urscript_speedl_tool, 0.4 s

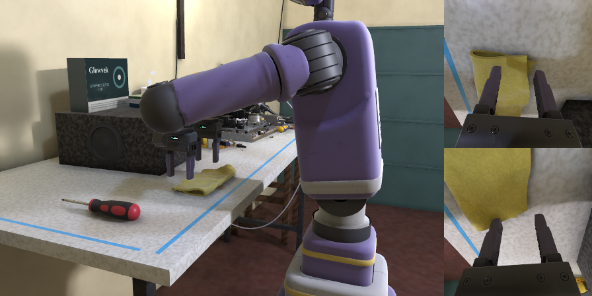R -39 250 995, 0 100 0, -91 0 42, 40. L -93 250 848, 0 100 0, -91 0 42, 40. Camera 298, 0 22 98, 100 0 0

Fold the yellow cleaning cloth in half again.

speedl(in_tool([0.005, 0.003, 0.017, 0.00, 0.00, -0.03]), a=5) # right
rq_move(106) # right
speedl(in_tool([0.005, -0.002, 0.013, -0.01, 0.01, -0.05]), a=5) # left
rq_move(106) # left
